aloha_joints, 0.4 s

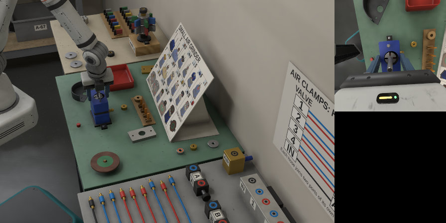R joints 51 20 130 23 38 49, 337 -256 110, 13 22 -97, 87 -49 1, 56. Torso joints 544. Base. Camera -528 -1378 1128, 59 52 -62, 67 -74 1
[0.886, 0.352, 2.262, 0.400, 0.656, 0.863, 0.51, 0.544, 0.000, 0.000, 0.000]

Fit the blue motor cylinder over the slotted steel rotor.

[0.888, 0.356, 2.266, 0.412, 0.645, 0.848, 0.64, 0.544, 0.000, 0.000, 0.000]
